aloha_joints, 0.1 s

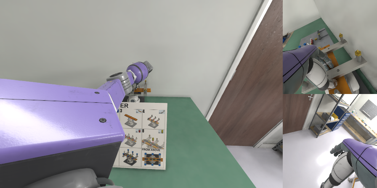R joints 45 110 21 98 103 -92 23, 380 -438 475, 0 0 -100, 98 -18 0, 96, tips 15 -12 123, 21 106 124, 4 106 125, -13 107 122. L joints 94 65 -55 38 34 -103 120, 378 730 148, 7 18 -98, 88 -47 -2, 32, tips 15 -23 124, 24 -70 126, 6 -69 125, -10 -42 59. Torso joints 431. Base. Head 63 32. Camera 127 80 516, 39 76 -52, 89 -45 0
[1.645, 1.130, -0.956, 0.658, 0.588, -1.800, 2.101, 0.33, 0.015, -0.023, 0.124, 0.024, -0.070, 0.126, 0.006, -0.069, 0.125, -0.010, -0.042, 0.059, 0.793, 1.920, 0.366, 1.719, 1.804, -1.598, 0.402, 1.00, 0.015, -0.012, 0.123, 0.021, 0.106, 0.124, 0.004, 0.106, 0.125, -0.013, 0.107, 0.122, 0.431, 0.000, 0.000, 0.000, 1.101, 0.550]

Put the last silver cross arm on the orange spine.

[1.645, 1.129, -0.956, 0.654, 0.588, -1.797, 2.101, 0.38, 0.015, -0.022, 0.124, 0.024, -0.071, 0.126, 0.006, -0.074, 0.126, -0.010, -0.041, 0.064, 0.792, 1.921, 0.367, 1.719, 1.805, -1.598, 0.403, 1.00, 0.015, -0.012, 0.123, 0.021, 0.106, 0.124, 0.004, 0.106, 0.125, -0.013, 0.107, 0.122, 0.431, 0.000, 0.000, 0.000, 1.099, 0.550]
